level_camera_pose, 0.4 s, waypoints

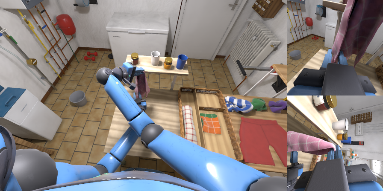R -15 483 517, 67 42 61, 31 -91 29, 6. L -45 690 503, -14 17 97, 99 0 14, 24. Base. Head 6 54. Camera 918, 0 81 58, 100 0 0
R496621379567542561531409529006 L489672376486517597599500514024 B500500500 E500500

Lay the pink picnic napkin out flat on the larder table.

L489673376486517598599500514016
